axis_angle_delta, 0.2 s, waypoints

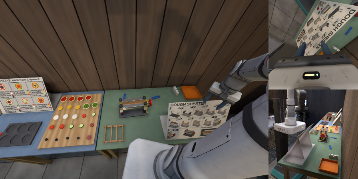R 375 -183 341, 0 -1 -100, 54 84 -1, 54. Base. Camera -1 166 810, 64 13 -76, 20 -98 0

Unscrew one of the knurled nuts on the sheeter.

position: 1.1 6.5 -0.8; rotation: 0.04 -0.03 -1.00 14.0; gripper: 4.2
